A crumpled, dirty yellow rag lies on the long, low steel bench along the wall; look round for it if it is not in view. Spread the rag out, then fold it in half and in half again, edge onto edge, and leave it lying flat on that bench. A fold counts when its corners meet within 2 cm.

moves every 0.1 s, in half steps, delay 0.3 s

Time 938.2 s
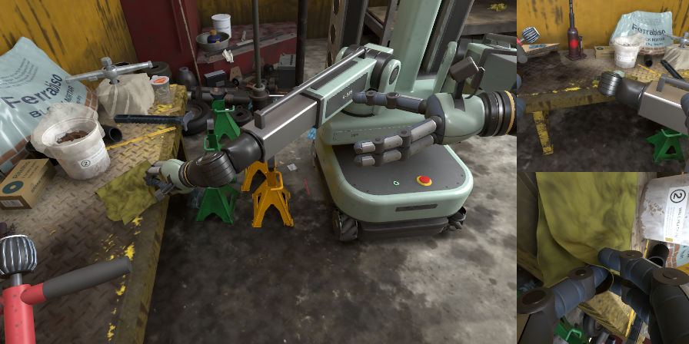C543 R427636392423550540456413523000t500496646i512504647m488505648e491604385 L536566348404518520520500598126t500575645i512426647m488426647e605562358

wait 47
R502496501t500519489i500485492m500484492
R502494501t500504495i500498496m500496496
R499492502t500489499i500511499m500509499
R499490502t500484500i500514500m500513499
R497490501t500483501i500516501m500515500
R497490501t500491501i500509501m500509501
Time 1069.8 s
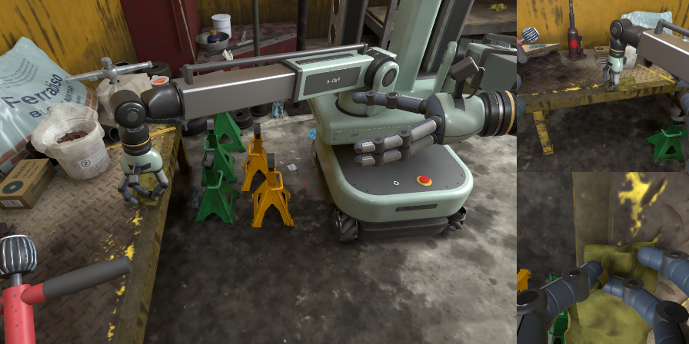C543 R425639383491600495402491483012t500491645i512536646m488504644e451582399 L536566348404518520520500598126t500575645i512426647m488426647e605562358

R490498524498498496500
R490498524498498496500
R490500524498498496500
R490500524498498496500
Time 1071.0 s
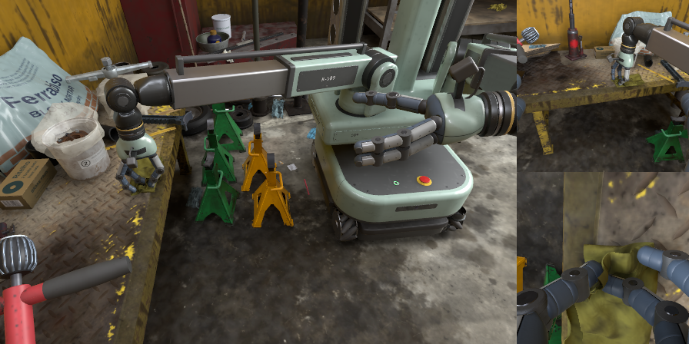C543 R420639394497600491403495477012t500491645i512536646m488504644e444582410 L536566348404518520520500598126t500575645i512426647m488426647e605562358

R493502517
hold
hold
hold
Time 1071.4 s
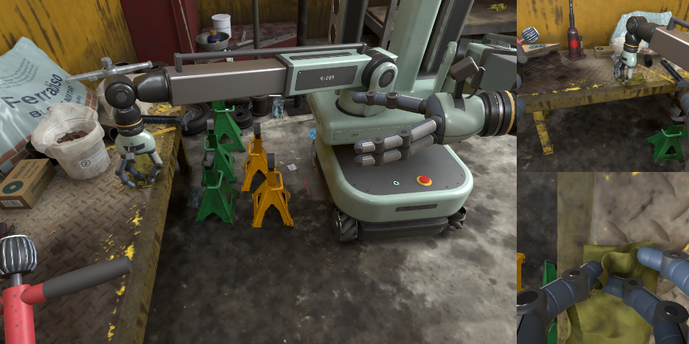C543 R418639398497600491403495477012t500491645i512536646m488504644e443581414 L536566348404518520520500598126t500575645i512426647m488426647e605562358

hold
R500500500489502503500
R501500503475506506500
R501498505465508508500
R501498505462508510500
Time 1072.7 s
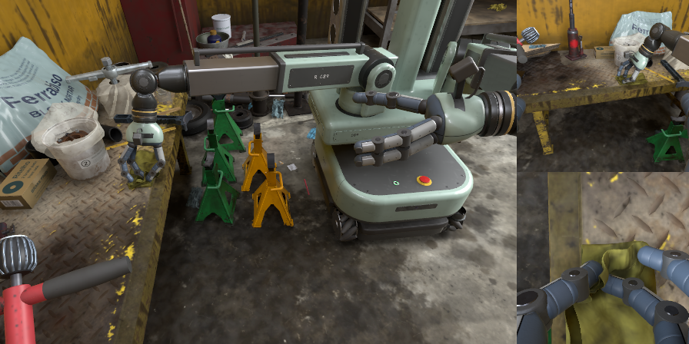C543 R418638400486589456402480491012t500491645i512536646m488504644e450587434 L536566348404518520520500598126t500575645i512426647m488426647e605562358

R501498503475514504500
hold
R500498500
hold
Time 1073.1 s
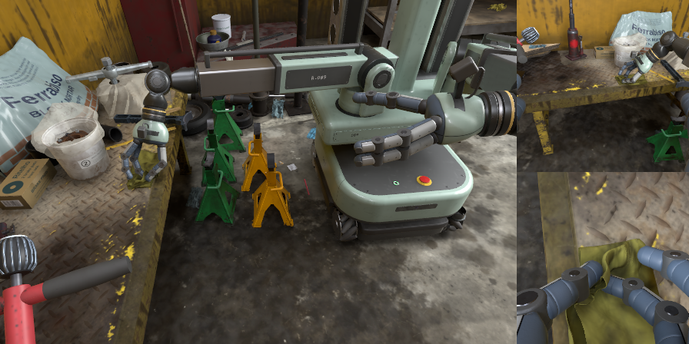C543 R417638400478577440403477506012t500491645i512536646m488504644e455593443 L536566348404518520520500598126t500575645i512426647m488426647e605562358

R503498499498500499500
hold
hold
R500498500
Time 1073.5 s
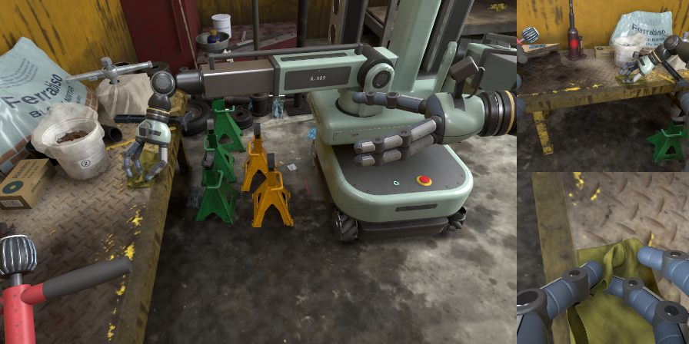C543 R417638400475573436403476510012t500491645i512536646m488504644e457595445 L536566348404518520520500598126t500575645i512426647m488426647e605562358

Ri500496501
Ri500497501
Ri500497501
Ri500496501
Ri500496501
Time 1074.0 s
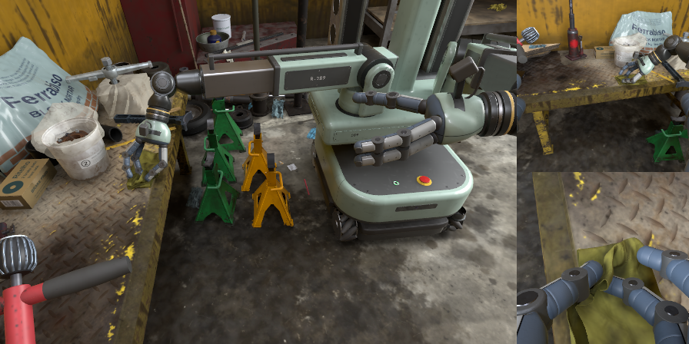C543 R417638400476573436403477511011t500491645i512535647m488504644e457595445 L536566348404518520520500598126t500575645i512426647m488426647e605562358

Ri500495500
Ri500494500
Ri500494500
Ri500495500
Ri500494500
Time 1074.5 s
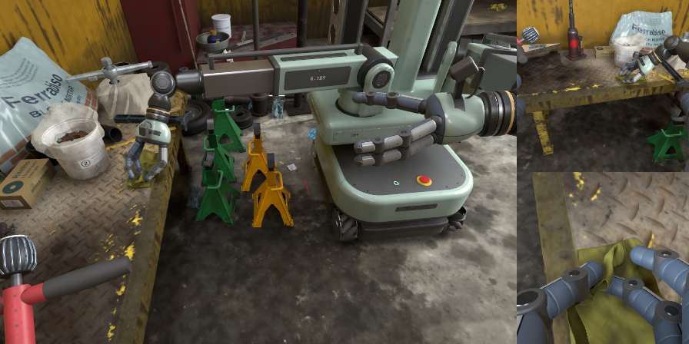C543 R417638400476573436403477511009t500491645i512530648m488504644e457595445 L536566348404518520520500598126t500575645i512426647m488426647e605562358

Ri500494499
Ri500494499
Ri500494499
Ri500495499
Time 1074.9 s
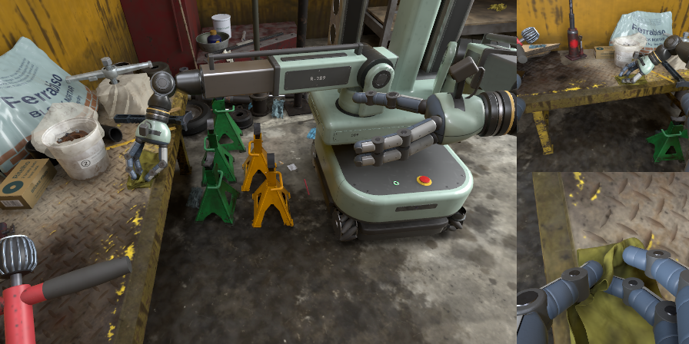C543 R417638400476573436403477510006t500491645i512524648m488504644e457595445 L536566348404518520520500598126t500575645i512426647m488426647e605562358

Ri500496500
Ri500496500
Ri500496500
Ri500495500
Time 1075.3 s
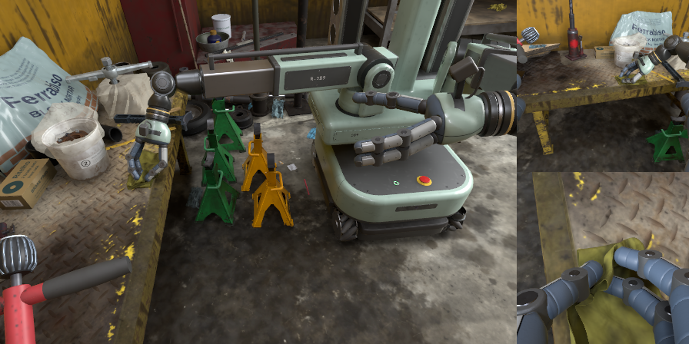C543 R417638400476573436403477511002t500491645i512517647m488504644e457595445 L536566348404518520520500598126t500575645i512426647m488426647e605562358

hold
hold
hold
hold
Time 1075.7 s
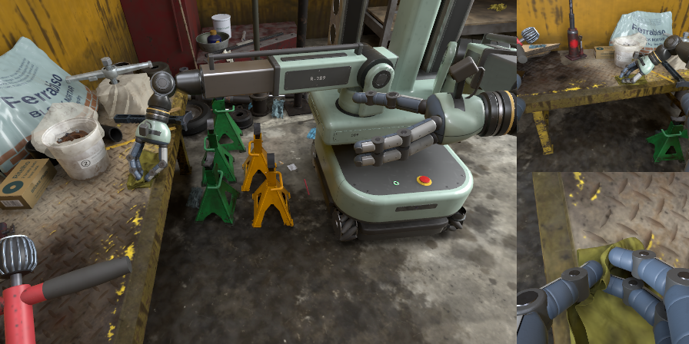C543 R417638400476573436403477511000t500491645i512512647m488504644e457595445 L536566348404518520520500598126t500575645i512426647m488426647e605562358

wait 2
R501498498510498499500
R499498497521494496500
R500498496531492495500
R500498496534492494500
R500498496534492494500
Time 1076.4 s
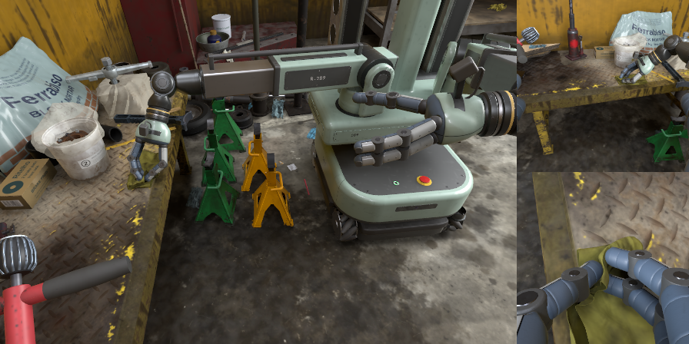C543 R417638400476574437403477510000t500491646i512510647m488504644e456594445 L536566348404518520520500598126t500575645i512426647m488426647e605562358

R500498496532492493500
R499500495533492491500
R499500495533494491500
R499500495532496489500
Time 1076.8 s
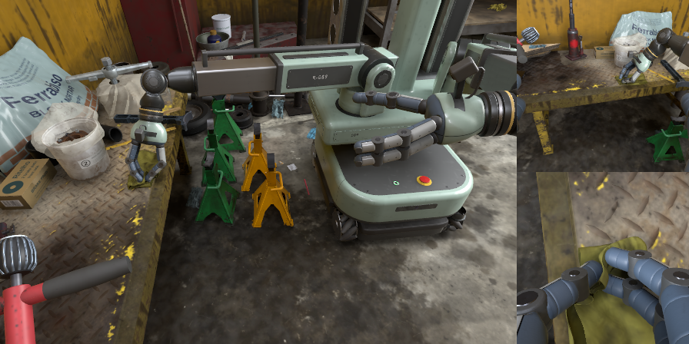C543 R417638400481584450402479502000t500491645i512510647m488504644e453589438 L536566348404518520520500598126t500575645i512426647m488426647e605562358

R500502496532496489500
R500502496532496489500
R500502496529496489500
R500502496521496492500
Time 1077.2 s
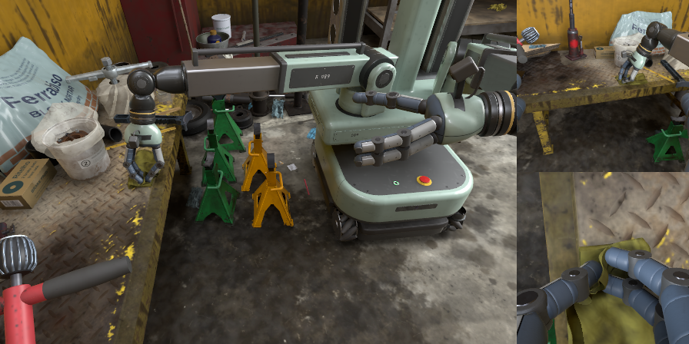C543 R417638399487593466401485494000t500491645i512510647m488504644e449585429 L536566348404518520520500598126t500575645i512426647m488426647e605562358

R501502498512498495500
hold
hold
hold
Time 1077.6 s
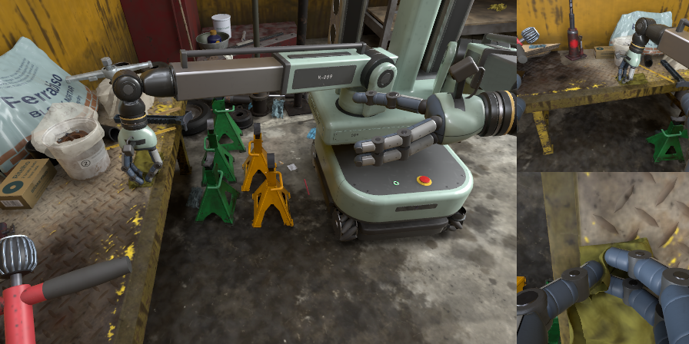C543 R417639399494598481401492490000t500492645i512510647m488504644e444582420 L536566348404518520520500598126t500575645i512426647m488426647e605562358

Ri500504499
hold
hold
Ri500504500
Ri500505500
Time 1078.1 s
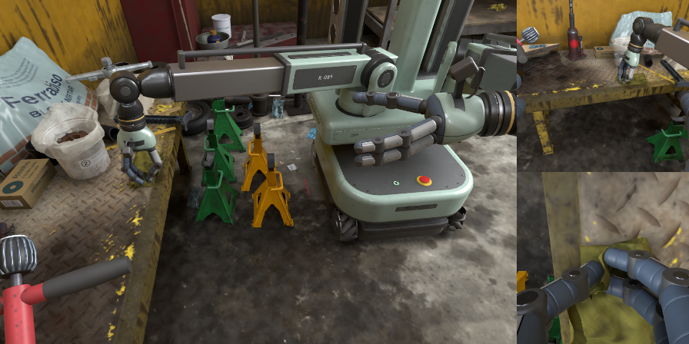C543 R417639399495598483401493490000t500492645i512510646m488504644e444582419 L536566348404518520520500598126t500575645i512426647m488426647e605562358

Ri500505500
Ri500505500
Ri500506501
Ri500506501
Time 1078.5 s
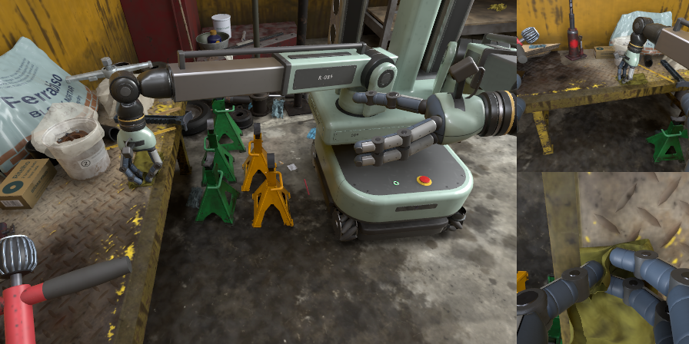C543 R417639399495598484401493490001t500492645i512515646m488504644e444582419 L536566348404518520520500598126t500575645i512426647m488426647e605562358

Ri500506501
Ri500506500
Ri500506500
Ri500506500
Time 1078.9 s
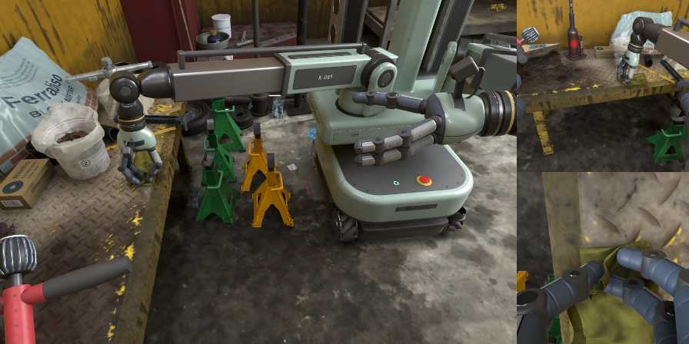C543 R417639399495598484401493490004t500492645i512520646m488504644e444582419 L536566348404518520520500598126t500575645i512426647m488426647e605562358

Ri500506500
hold
hold
hold
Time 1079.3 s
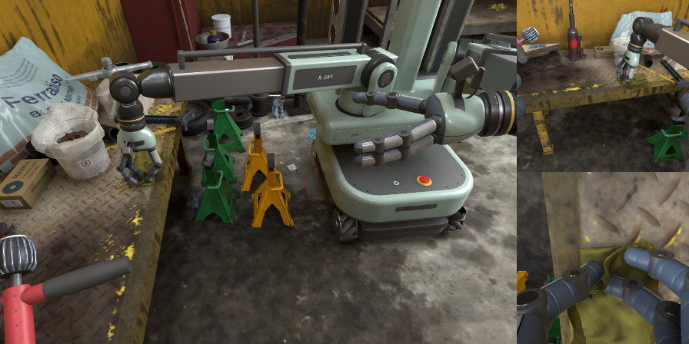C543 R417639399495598484401493490007t500492645i512526646m488504644e444582419 L536566348404518520520500598126t500575645i512426647m488426647e605562358

hold
Ri500502501
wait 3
Ri500507500
Ri500508501
Ri500508501
Ri500508500
Ri500508500
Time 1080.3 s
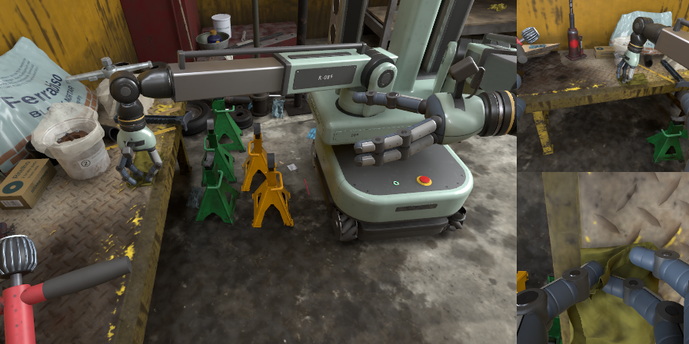C543 R417639399495598484401493490008t500492645i512530646m488505644e444582419 L536566348404518520520500598126t500575645i512426647m488426647e605562358

Ri500507500
Ri500507500
hold
hold
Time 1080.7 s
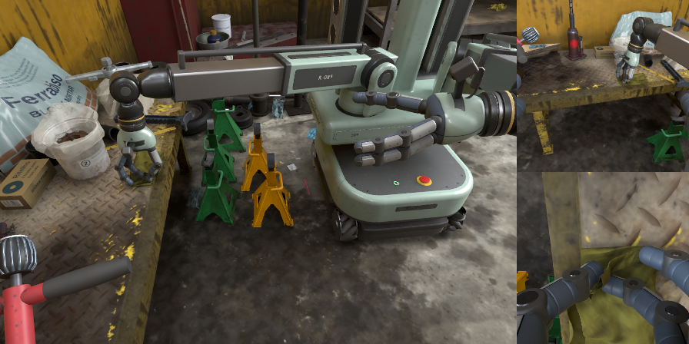C543 R417639399495598484401493490013t500492645i512538647m488505644e444582419 L536566348404518520520500598126t500575645i512426647m488426647e605562358

hold
hold
R502502501491502507500
R502500501481504512500i500502500
R502500504474506517500
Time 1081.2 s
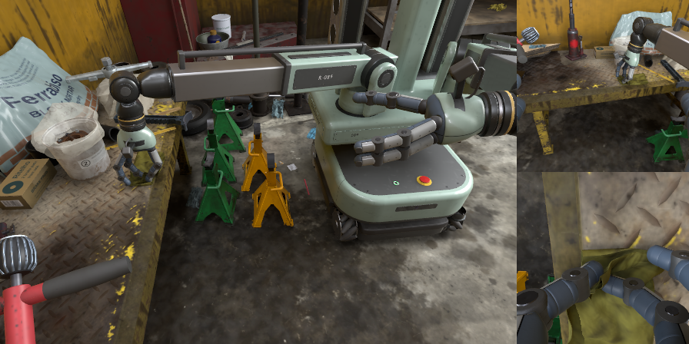C543 R417639399495598484401493490015t500492645i512544647m488505644e444582419 L536566348404518520520500598126t500575645i512426647m488426647e605562358

R502500504470506520500
R504500505470506520500
R502500504472508521500
R503500502478510515500
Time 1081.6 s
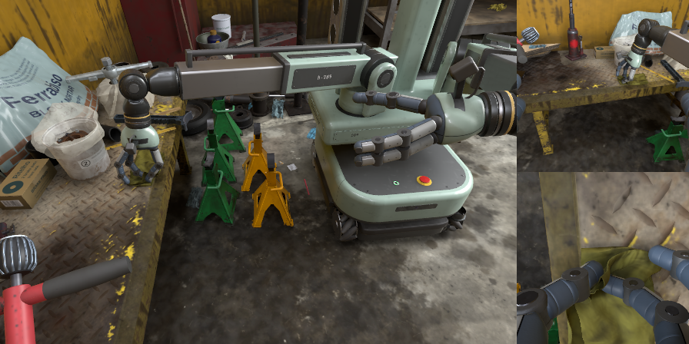C543 R417639399488596475401486493016t500492645i512545647m488505644e447583423 L536566348404518520520500598126t500575645i512426647m488426647e605562358

R503500499484514512500
R501500498489516507500
R500500500491516507500
hold
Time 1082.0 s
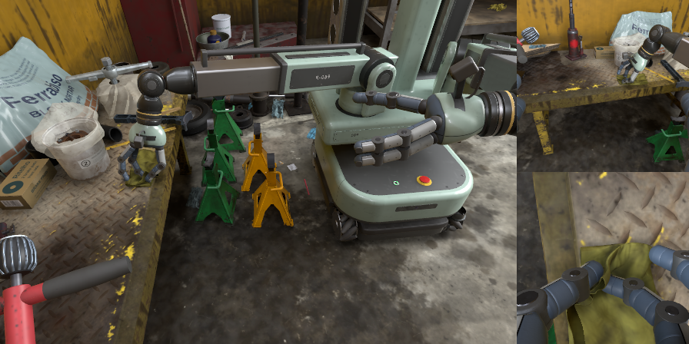C543 R417638400477590462403475500016t500492645i512546647m488505644e454586431 L536566348404518520520500598126t500575645i512426647m488426647e605562358

R500500500496506502500
hold
hold
hold
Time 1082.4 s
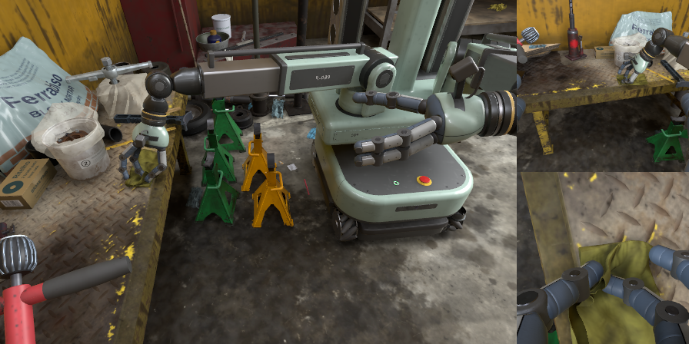C543 R417638400471587460404472509016t500492645i512546647m488505644e458588432 L536566348404518520520500598126t500575645i512426647m488426647e605562358

Ri500495499
hold
Ri500496500
hold
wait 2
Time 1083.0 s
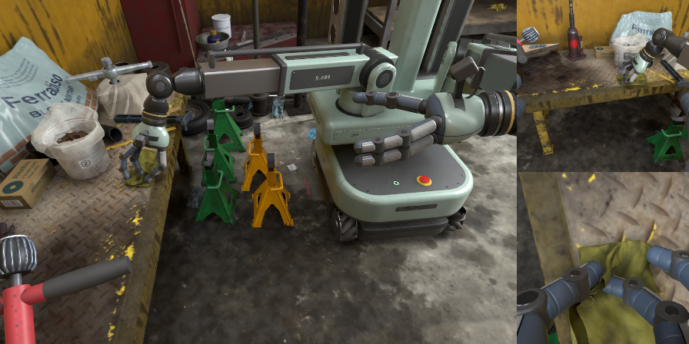C543 R417638400471587460404472509015t500492645i512542646m488504644e459588432 L536566348404518520520500598126t500575645i512426647m488426647e605562358

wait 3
R499500497507502495500
R499500497513502489500
R498500496520502486500t500501499
R498500496522502483500
R498500496522502483500
R498500496522502483500
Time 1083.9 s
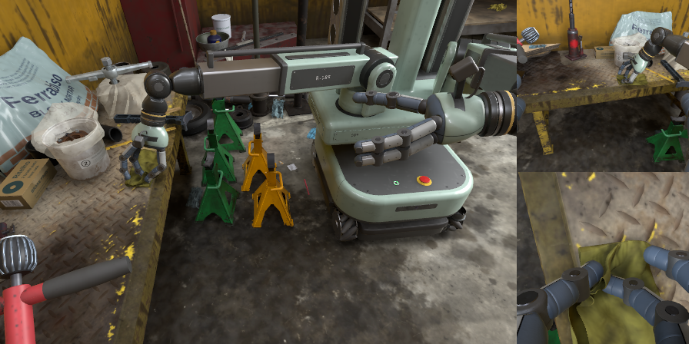C543 R417638399473589463404474509014t500492645i512541647m488505644e457587430 L536566348404518520520500598126t500575645i512426647m488426647e605562358

R499502497518502481500
R499502497518500478500
R499502497514500476500
R498502496514498476500
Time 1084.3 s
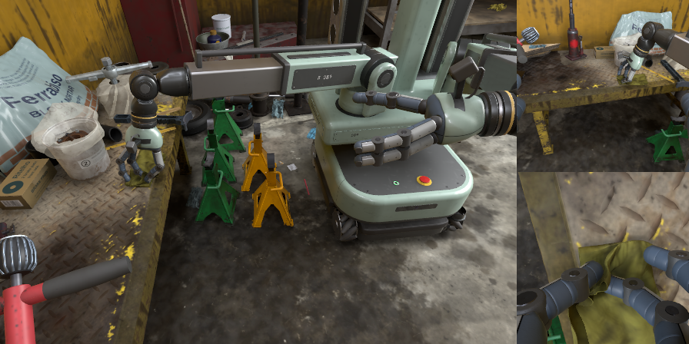C543 R417639399481595475402482507014t500492645i512541647m488504643e452584424 L536566348404518520520500598126t500575645i512426647m488426647e605562358

hold
hold
R500502500502500497500
hold
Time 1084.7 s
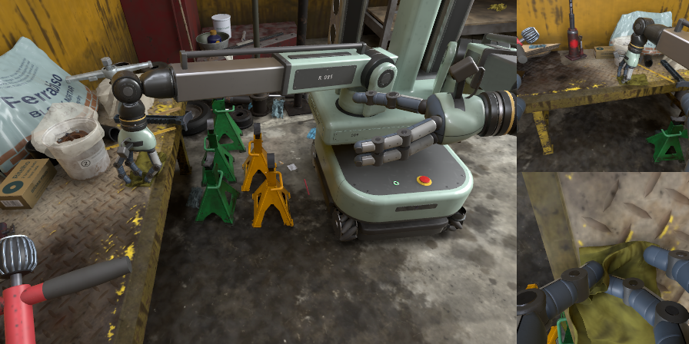C543 R417639399493598484400494506014t500491645i512541647m488504643e444582418 L536566348404518520520500598126t500575645i512426647m488426647e605562358

hold
hold
R503500502491504504500
R503500502482506510500
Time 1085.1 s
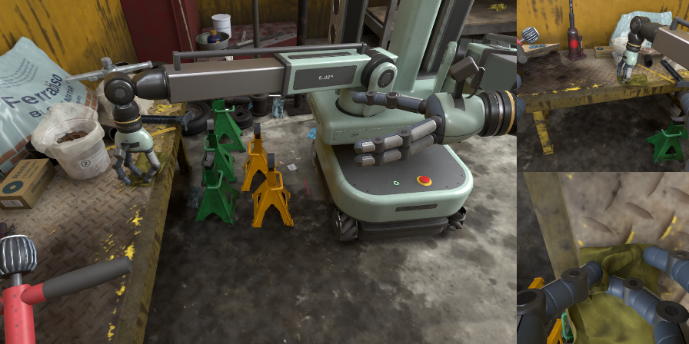C543 R417639399497599486400498506014t500491645i512541647m488504643e441582417 L536566348404518520520500598126t500575645i512426647m488426647e605562358

R505498503475508515500
R503498502473508519500
R503498502472508521500
R502498504472510521500
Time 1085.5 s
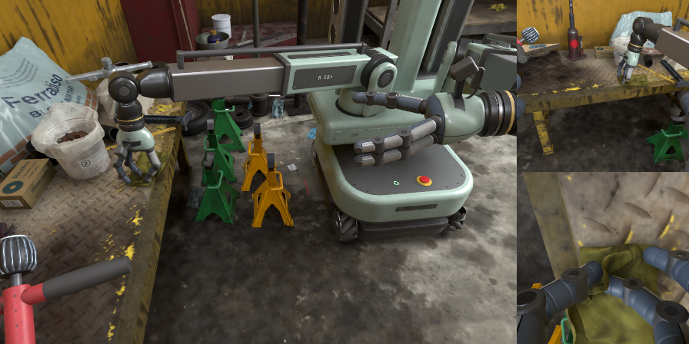C543 R417639399494598481400495508014t500491645i512541647m488504643e443582419 L536566348404518520520500598126t500575645i512426647m488426647e605562358

R502498504473510519500
R502498504472512516500
R502498504472512516500
R502498504470512515500
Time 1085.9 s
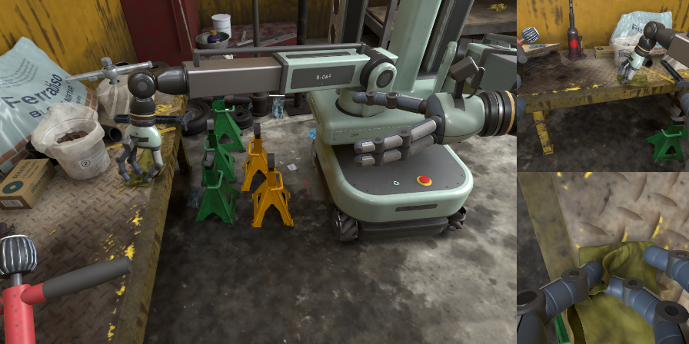C543 R417638399482593467402486515014t500491645i512541647m488504643e450585427 L536566348404518520520500598126t500575645i512426647m488426647e605562358

R502498504471512513500
R503498502473512514500
hold
R502498501490504506500
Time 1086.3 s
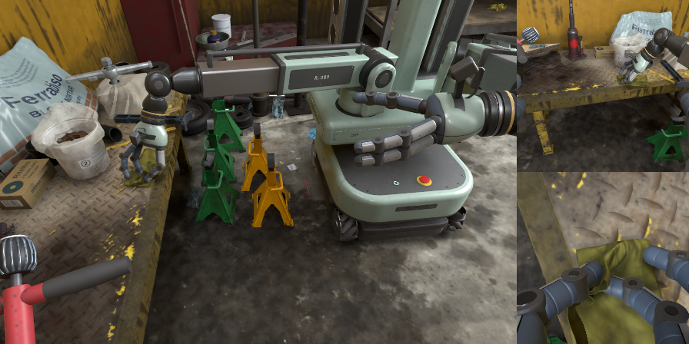C543 R417638400471585455405480524014t500491645i512541647m488504643e457588434 L536566348404518520520500598126t500575645i512426647m488426647e605562358

hold
hold
hold
Ri500493500
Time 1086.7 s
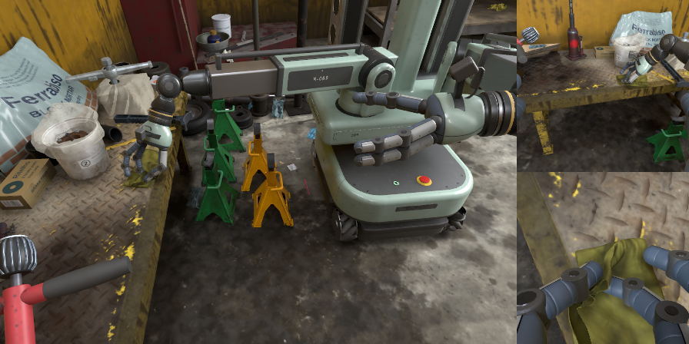C543 R417638400465578448407478530014t500491645i512541647m488504643e462592438 L536566348404518520520500598126t500575645i512426647m488426647e605562358

Ri500496502
hold
Ri500497502
Ri500495501
Ri500494501
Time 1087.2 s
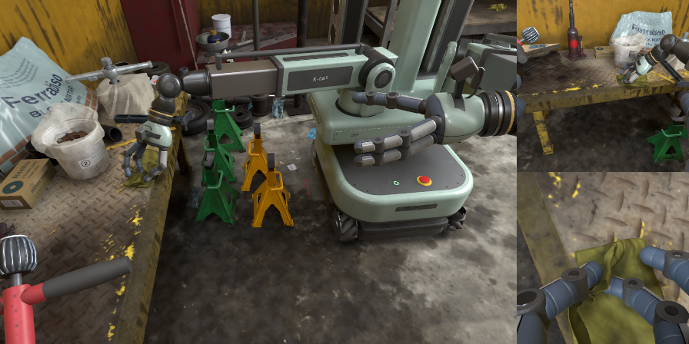C543 R417638400465578448407478530012t500491645i512537647m488504643e462592439 L536566348404518520520500598126t500575645i512426647m488426647e605562358

Ri500494500
Ri500493500
Ri500493500
Ri500493500
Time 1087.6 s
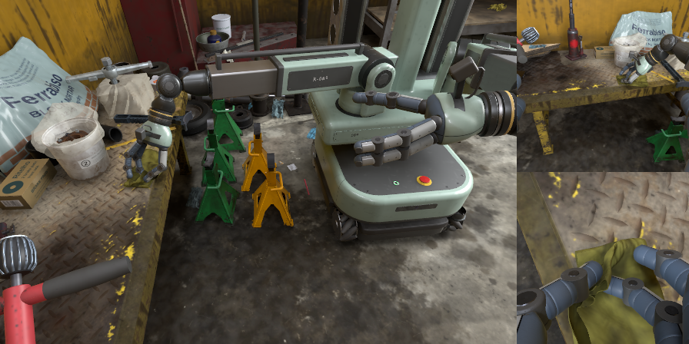C543 R417638400465578448407478530010t500491645i512533649m488504643e462592439 L536566348404518520520500598126t500575645i512426647m488426647e605562358

Ri500493500
Ri500493499
Ri500493499
Ri500493499
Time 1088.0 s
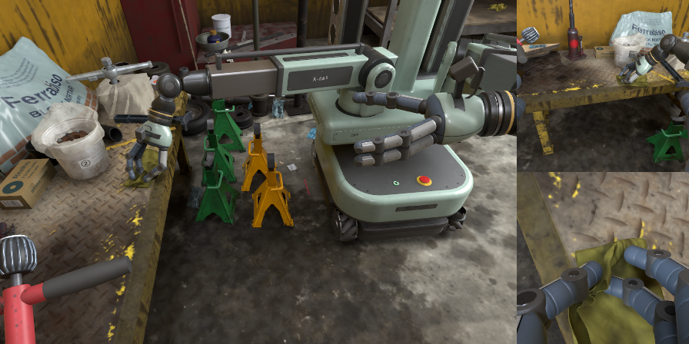C543 R417638400465578448407478530006t500491645i512525649m488504643e462592439 L536566348404518520520500598126t500575645i512426647m488426647e605562358

Ri500494499
Ri500494499
R501500498i500494499
Ri500495499
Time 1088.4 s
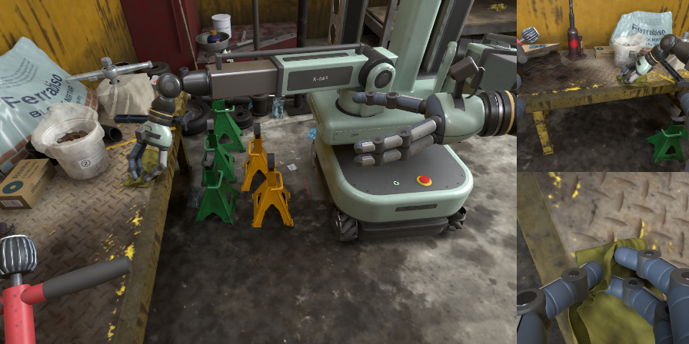C543 R417638400465578448407478530002t500491645i512517648m488504643e462592439 L536566348404518520520500598126t500575645i512426647m488426647e605562358

hold
hold
hold
hold
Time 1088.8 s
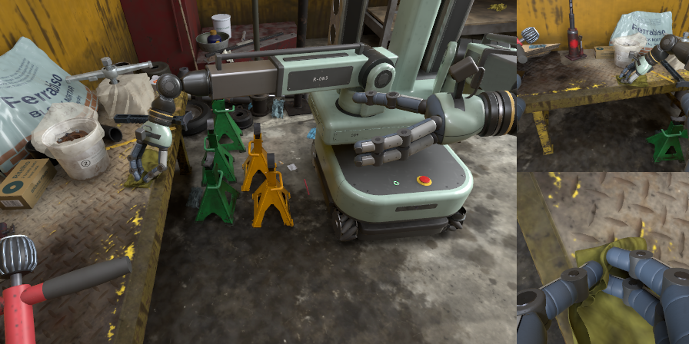C543 R417638400465578448407478530000t500491645i512510647m488504643e462592439 L536566348404518520520500598126t500575645i512426647m488426647e605562358

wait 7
R501498498507498495500
R499498497515496490500
R500498496522494485500
R499500497525494485500
R499500497526494483500
R498500496526494483500
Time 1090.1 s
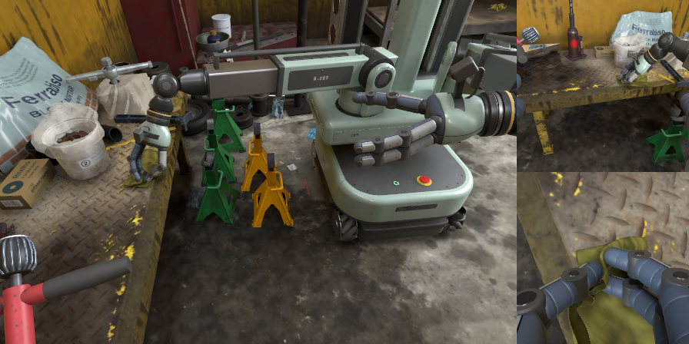C543 R417638399468581451406480527000t500491645i512510647m488504643e461591437 L536566348404518520520500598126t500575645i512426647m488426647e605562358

R498500496526494483500
R498500496526494483500
R499502497527496481500
R500502496527496481500
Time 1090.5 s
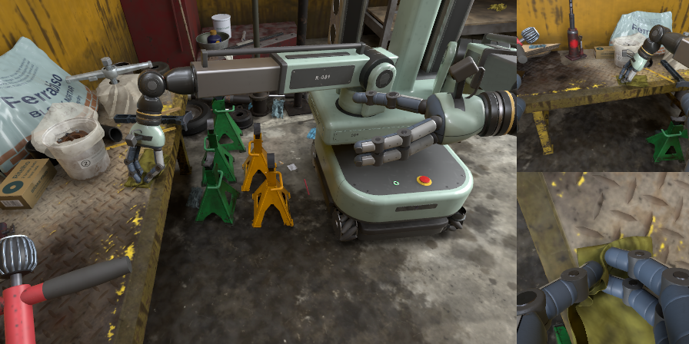C543 R417638399478590463403485521000t500491645i512510647m488504643e455587431 L536566348404518520520500598126t500575645i512426647m488426647e605562358

R499502495527496481500
R498502496524496482500
R499502497517496487500
hold
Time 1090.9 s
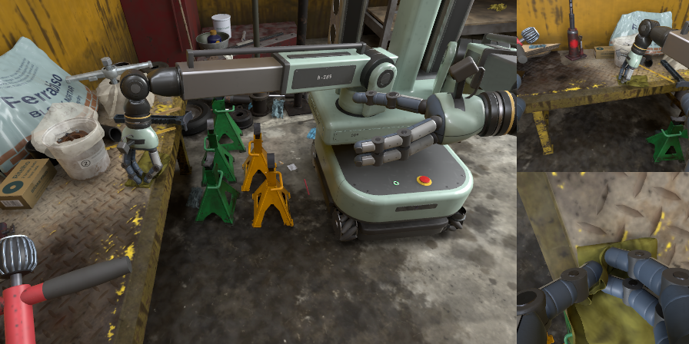C543 R417639399489597477402492517000t500491645i512510647m488504643e448583423 L536566348404518520520500598126t500575645i512426647m488426647e605562358

R503502499504500498500
hold
hold
hold
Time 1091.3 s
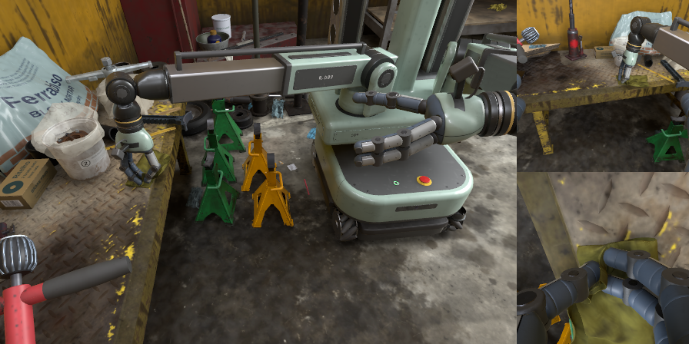C543 R416639399496599486401498515000t500491645i512509646m488504643e442582417 L536566348404518520520500598126t500575645i512426647m488426647e605562358

Ri500504500
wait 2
Ri500505500
hold
Ri500505501
